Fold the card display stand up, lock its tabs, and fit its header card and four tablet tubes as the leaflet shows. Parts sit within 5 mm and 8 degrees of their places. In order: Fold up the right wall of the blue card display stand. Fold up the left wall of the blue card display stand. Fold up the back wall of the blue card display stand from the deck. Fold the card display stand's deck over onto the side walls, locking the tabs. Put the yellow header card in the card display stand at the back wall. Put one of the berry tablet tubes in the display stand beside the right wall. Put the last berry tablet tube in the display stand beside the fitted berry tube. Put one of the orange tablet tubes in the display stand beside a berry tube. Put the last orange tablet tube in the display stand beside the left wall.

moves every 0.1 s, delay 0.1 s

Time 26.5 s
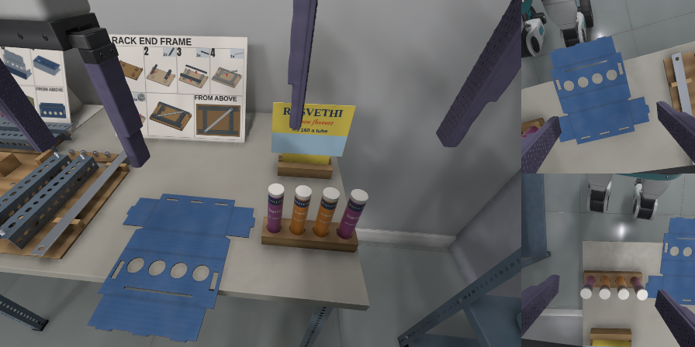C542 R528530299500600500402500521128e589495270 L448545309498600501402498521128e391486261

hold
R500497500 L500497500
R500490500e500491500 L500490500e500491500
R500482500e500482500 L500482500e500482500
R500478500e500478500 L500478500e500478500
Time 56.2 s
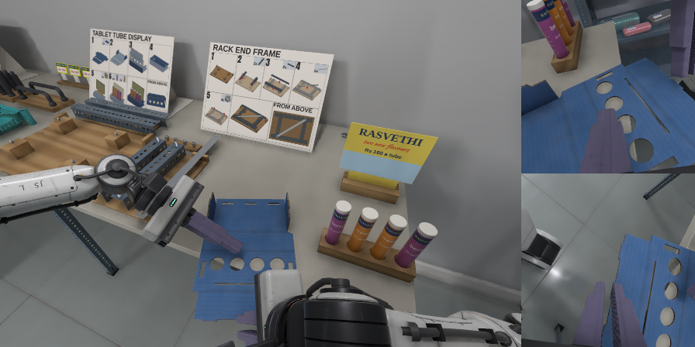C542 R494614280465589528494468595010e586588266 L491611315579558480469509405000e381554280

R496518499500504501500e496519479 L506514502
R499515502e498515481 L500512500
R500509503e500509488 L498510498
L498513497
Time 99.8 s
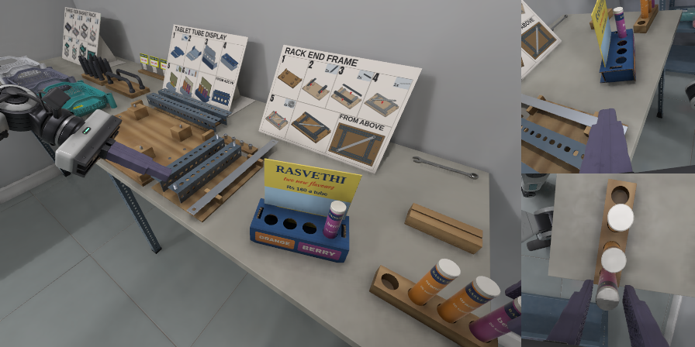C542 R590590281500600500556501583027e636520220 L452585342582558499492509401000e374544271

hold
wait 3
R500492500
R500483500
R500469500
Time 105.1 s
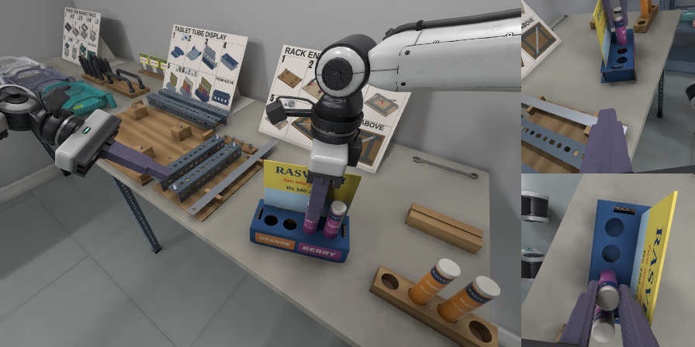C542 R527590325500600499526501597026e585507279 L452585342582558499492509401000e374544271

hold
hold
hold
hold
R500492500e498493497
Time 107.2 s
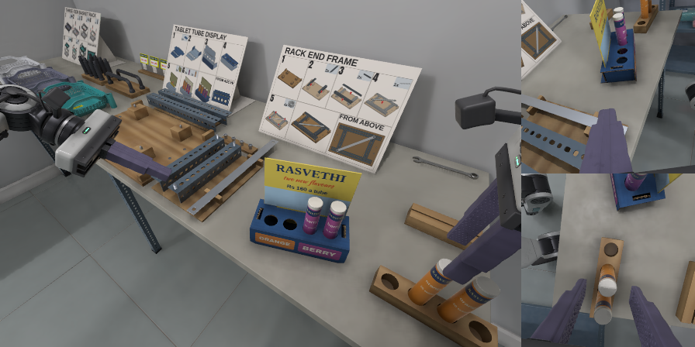C542 R570577294499600500556500583058e624502240 L452585342582558499492509401000e374544271

hold
R501506500500500499496
R502513500500500499487e500501501
R503520499e499499500
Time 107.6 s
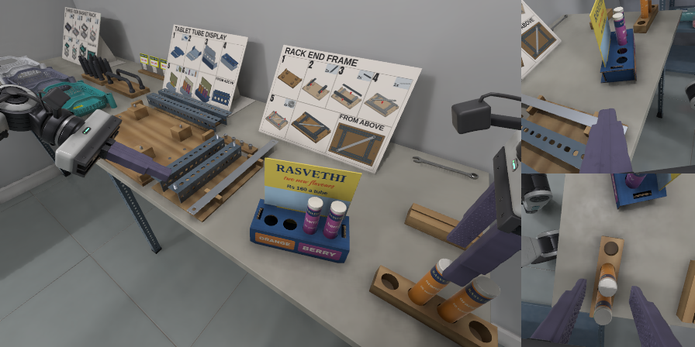C542 R571579294500600500556500583057e624502241 L452585342582558499492509401000e374544271

R503524498500500500493e498498501
R501521499e497497502
R500515500e496496503
R499508500e498497502
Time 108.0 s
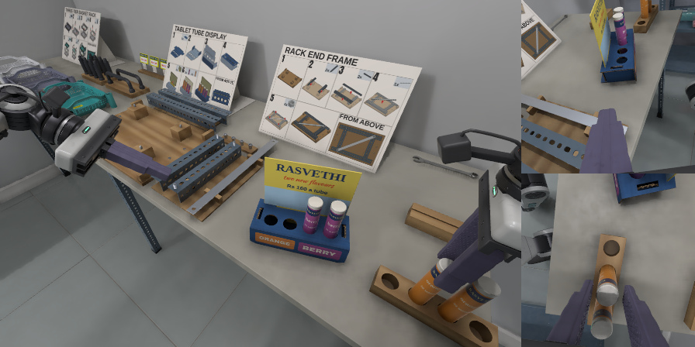C542 R571588294500600500556500583040e623501241 L452584342582558499492509401000e374544271

hold
hold
R500500501500500500460
hold
hold
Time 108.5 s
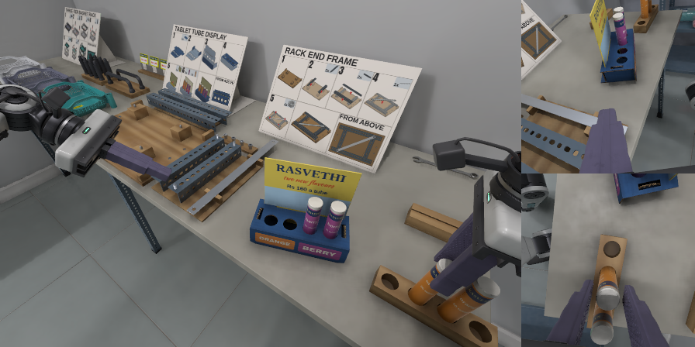C542 R571589294500600500556500583040e623501242 L452585342582558499492509401000e374544271

hold
hold
hold
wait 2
R500492499
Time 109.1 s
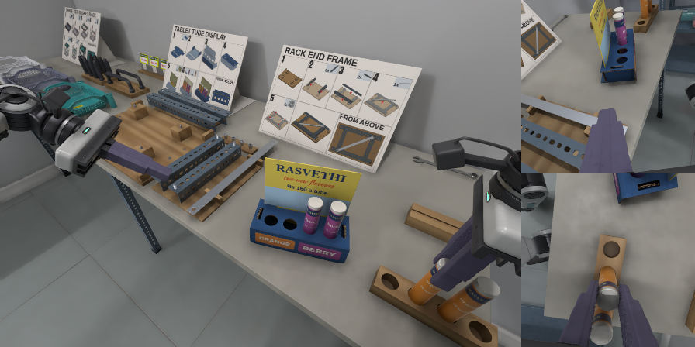C542 R571589294500600500556500583026e623501242 L452585342582558499492509401000e374544271

R500481499
R499467500
R497458502
R483467510500497500500e484483508
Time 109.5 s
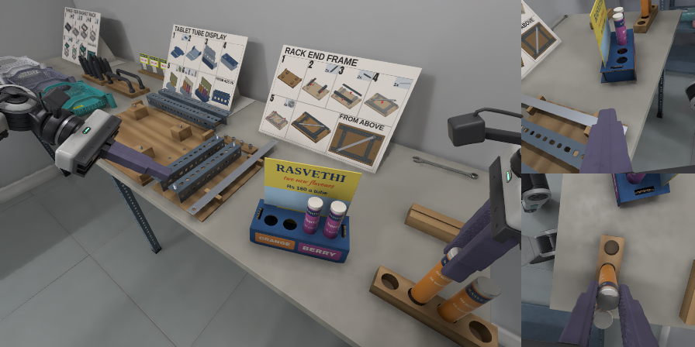C542 R571579294500600500556500583026e622499240 L452585342582558499492509401000e374544271

R467483519500493500500e473482526
R458494526500491500500e468487536
R456499527500491500500e466493538
R454500525500491501500e465496536
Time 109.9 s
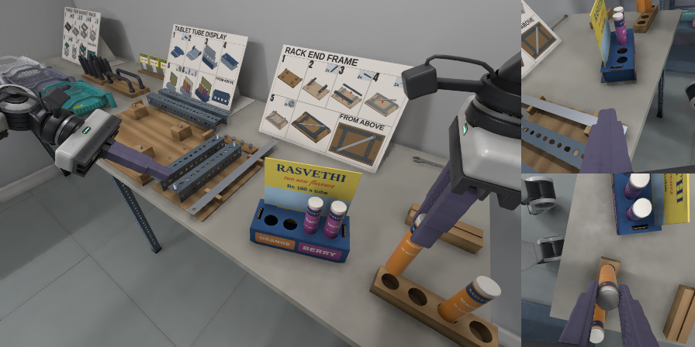C542 R554572303501600499545500589026e608491253 L452585342582558499492509401000e374544271

R451500523501491501500e463497533
R450501519501492501500e462499530
R450502516501492501500e461501527
R450501516501492500500e460503524
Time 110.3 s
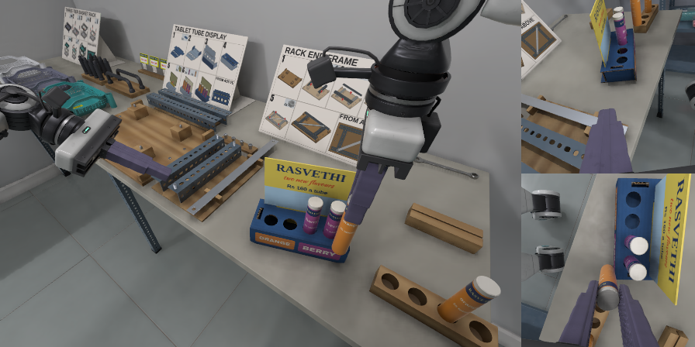C542 R535572311500600499535501594026e595491263 L452585342582558499492509401000e374544271

R452500518503493500500e459503521
R465500523508495499500
R480501525512498497500
R493506519511499497500
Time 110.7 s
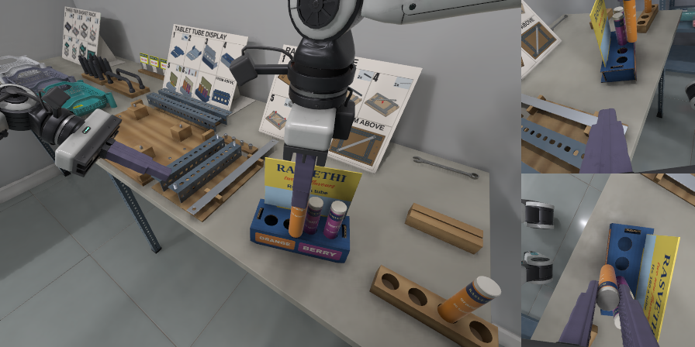C542 R517572319502600507526493596026e578492272 L452585342582558499492509401000e374544271

R499511511506500499500
R501508505502500500500
R501503501501500500500
hold
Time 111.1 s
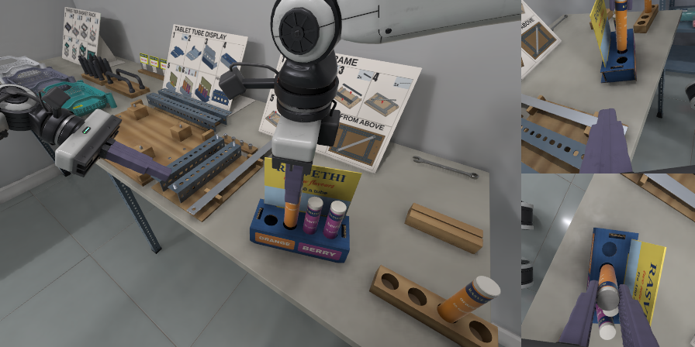C542 R515576323504599515526485595026e574491273 L452585342582558499492509401000e374544271

hold
hold
hold
R500503500500499500500
R499507501
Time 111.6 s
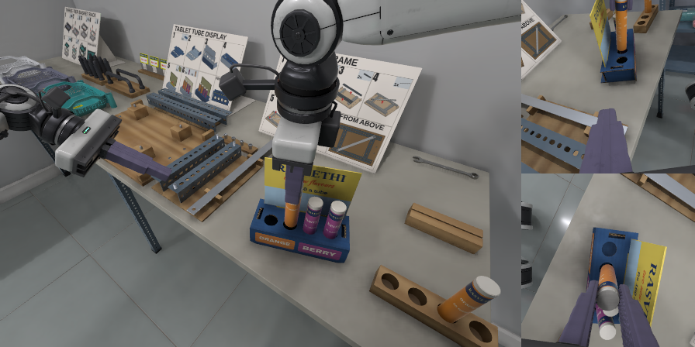C542 R516576323504599515526484595026e575491272 L452585342582558499492509401000e374544271

R499507500500499500500
R499505499
R500504499
R500504500499500500500
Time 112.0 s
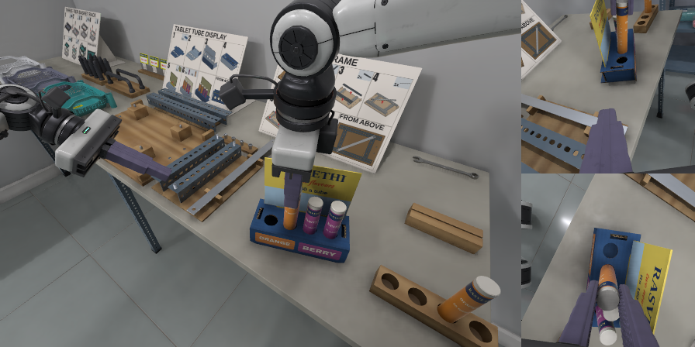C542 R515579323504599515524484596026e575493273 L452585342582558499492509401000e374544271

hold
hold
hold
hold
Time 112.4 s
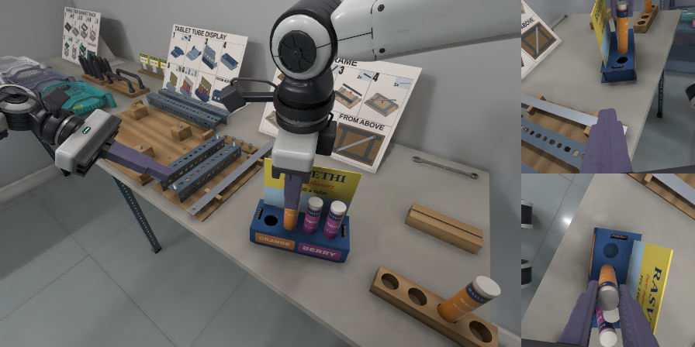C542 R515579323504599514524485596026e574493274 L452585342582558499492509401000e374544271

hold
hold
R500503502498500501500
R501508505496500502500
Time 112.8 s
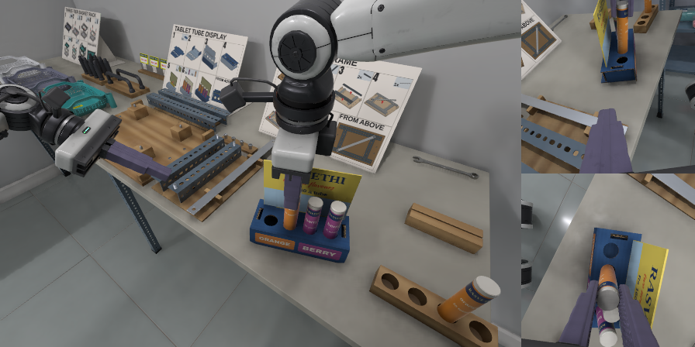C542 R515579323504599514524485596026e574493274 L452585342582558499492509401000e374544271

R502515507493500502500
R502518508492500502500
R502517506493500502500
R502514504496500501500e498511506
